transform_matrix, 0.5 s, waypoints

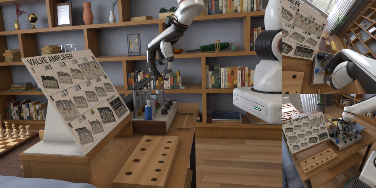R 501 -54 1026, -1 0 -100, 65 -76 -1, 16, tips 21 47 177, 34 85 178, 9 83 178, -15 61 79, -31 60 72. Base. Camera 700 1028 1178, -10 -98 -20, -99 12 -6
matrix: 0.760 0.650 -0.013 0.501 0.650 -0.760 -0.001 -0.054 -0.011 -0.007 -1.000 1.026; gripper: 0.016; thumb: 0.021 0.047 0.177; index: 0.034 0.085 0.178; middle: 0.009 0.083 0.178; ring: -0.015 0.061 0.079; little: -0.031 0.060 0.072
base: 0.000 0.000 0.000

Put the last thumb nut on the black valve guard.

matrix: 0.297 0.955 -0.005 0.529 0.955 -0.297 0.003 -0.076 0.002 -0.006 -1.000 1.033; gripper: 0.001; thumb: 0.023 0.076 0.166; index: 0.031 0.067 0.172; middle: 0.008 0.070 0.172; little: -0.030 0.059 0.072
